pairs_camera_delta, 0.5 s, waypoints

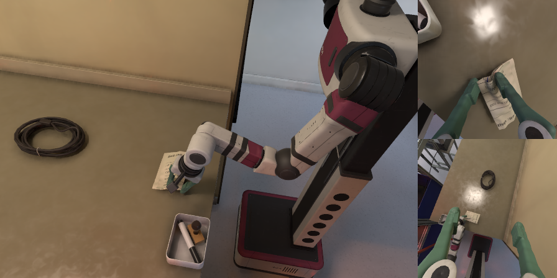R -66 -414 594, -56 57 61, 11 -68 73, 100. L -97 142 911, -36 54 76, -89 -44 -11, 30. Camera 812, 6 -66 -75

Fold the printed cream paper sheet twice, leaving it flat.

R: position x=+0 y=+0 z=+0 | L: position x=+2 y=+3 z=+4 rotation rx=+0.6 ry=-1.4 rz=+1.2 grip=+28
